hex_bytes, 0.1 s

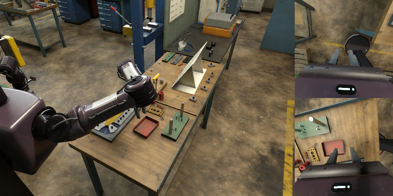R -46 752 783, 15 98 -12, -61 0 -80, 40. L -695 761 866, 0 100 0, 90 0 -43, 31. Base. Camera 1826, -1 63 77, 100 2 0

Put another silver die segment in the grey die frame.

7FA7FA7F9800800800A398027F6803800800800B717F17EC800
